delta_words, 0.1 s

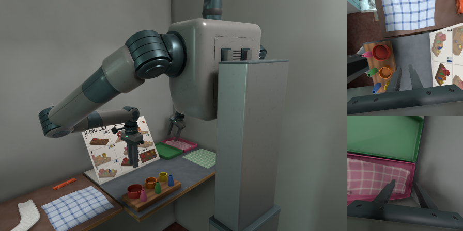R -21 603 1621, -29 91 29, -65 -40 65, 69. L -212 530 1044, 0 100 0, -70 0 71, 26. Base. Camera 658, 0 26 97, 100 2 0

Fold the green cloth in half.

R right 23 up 23 near 46 tipnear 3 tipright 2 open 21 L right 0 B500500500
